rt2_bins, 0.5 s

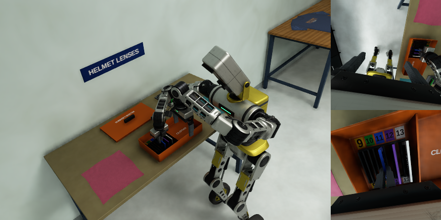R 389 -293 58, 2 -10 -99, -99 -15 0, 5. L 403 22 400, 0 0 -100, 0 -100 0, 110. Base. Camera 894 805 1215, -37 -71 -61, -84 53 -11

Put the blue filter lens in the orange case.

0 129 125 120 147 131 128 255 128 128 128 128 128 128 0 128 128 128
